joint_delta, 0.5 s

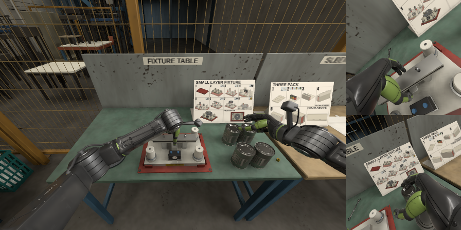R joints 27 79 -26 125 40 -47 117, 517 -306 236, 55 61 -57, 74 -67 0, 63, tips 15 8 124, 24 86 125, 7 86 125, -10 40 66, -21 39 60. L joints 64 10 -64 87 29 -92 61, 554 -11 107, -3 2 -100, -100 0 3, 58, tips 16 -11 124, 24 -84 126, 6 -84 126, -10 -40 59, -22 -40 54. Torso joints 439. Base. Camera 110 -3 583, 80 0 -60, 0 -100 0

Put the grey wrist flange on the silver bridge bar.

R500500500500500500500501t500500500i500500500m500500500r500500500l500500500 L517496513505513478494498t499500500i500502500m500501499r500500505l501501505 B500500500
